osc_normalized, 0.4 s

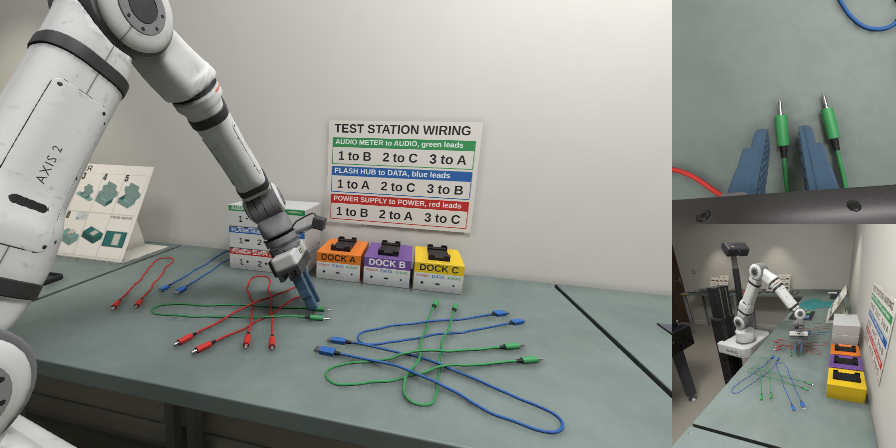R 557 -112 24, 14 -43 -89, -95 -33 1, 24. Base. Camera -42 -416 324, 90 39 -20, 40 -92 4

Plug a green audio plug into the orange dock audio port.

[0.009, -0.029, -0.041, 0.000, 0.000, 0.000, 0.57, 0.000, 0.000, 0.000]
